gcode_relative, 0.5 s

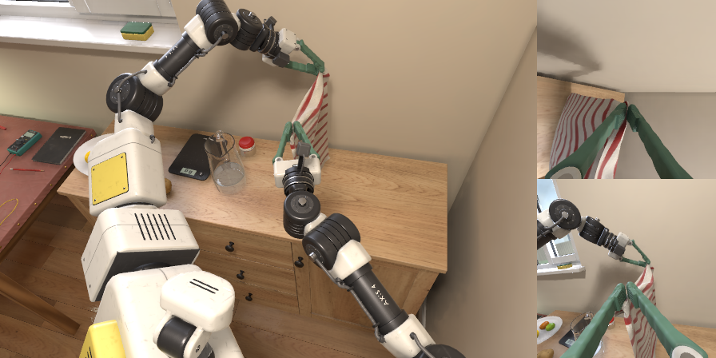R 547 376 421, 46 89 1, 89 -46 0, 2. L 737 556 415, 74 -20 -64, 46 -54 71, 2. Camera 238 -212 1038, 23 60 -77, 87 -47 -11

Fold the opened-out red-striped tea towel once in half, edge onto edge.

T1 G91 G1 X-0.7 Y-1.0 Z19.3 A-0.2 B0.2 C0.8 S5.1
T2 G91 G1 X-1.5 Y1.2 Z22.4 A-0.8 B-0.5 C0.0 S0.0
